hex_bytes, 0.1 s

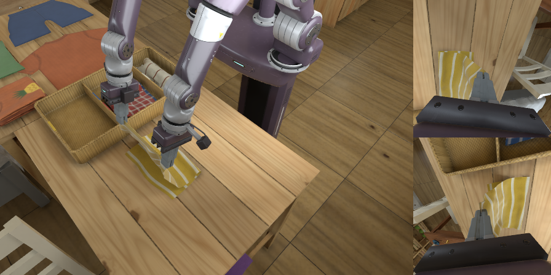R -260 636 562, -14 95 -26, 69 28 66, 2. L -109 639 410, -24 95 -20, -69 -31 -65, 2. Base. Camera 831, 0 79 61, 100 1 0

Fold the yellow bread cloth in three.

8037CC8617E480A7FBFFF80883485B81F7F47FEFCD800800800
